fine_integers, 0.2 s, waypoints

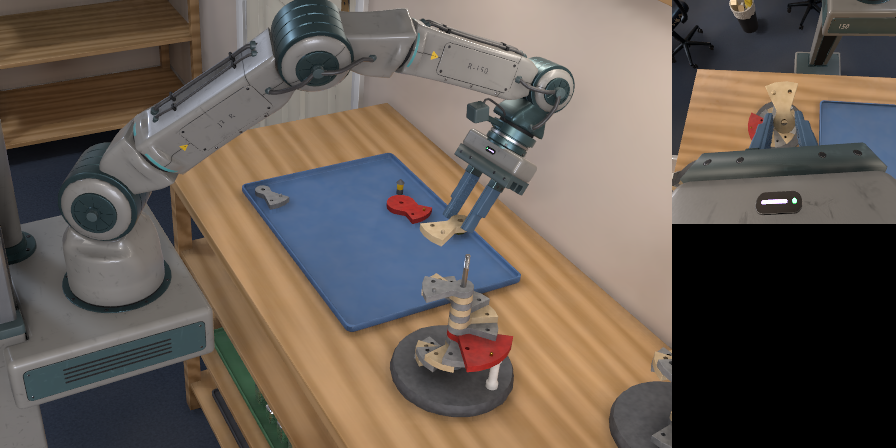R 520 -241 280, -57 -8 -82, -13 99 0, 30. Base. Camera -186 -1152 1024, 40 73 -56, 89 -46 3
51971,-24062,28016,1643,-25233,527,3020,0,0,0

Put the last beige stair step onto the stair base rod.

51520,-26934,26824,334,-25292,106,2093,-1,-2,1
